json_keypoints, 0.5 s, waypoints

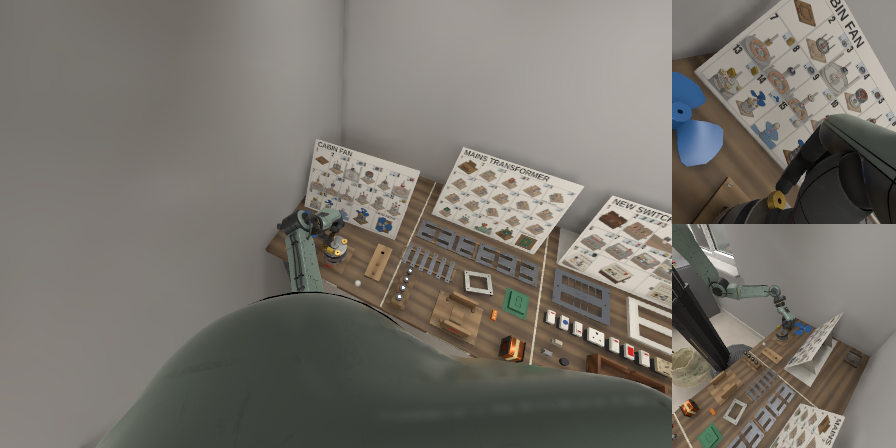R 606 -162 106, -16 -23 -96, 74 -67 3, 8, tips 19 37 149, 21 74 151, 8 53 89, -13 48 80. Base. Head -17 57. Camera 95 -20 1001, 52 -16 -84, -30 -95 0
{"arm": {"points": [625.3, -134.9, 221.1, 595.6, -152.7, 105.3, 616.2, -171.3, 106.2], "thumb": [18.5, 36.6, 148.8], "index": [20.8, 74.5, 150.6], "middle": [7.8, 52.5, 89.4], "ring": [-13.4, 48.2, 79.6]}, "base": [0.0, 0.0, 0.000], "head": [-0.302, 1.000]}

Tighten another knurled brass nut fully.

{"arm": {"points": [637.6, -149.3, 218.9, 604.7, -153.2, 103.1, 610.9, -172.2, 103.8], "thumb": [23.8, 69.9, 135.8], "index": [27.6, 39.7, 135.4], "middle": [7.8, 52.7, 81.9], "ring": [-13.4, 48.3, 73.0]}, "base": [-0.1, 0.0, 0.000]}
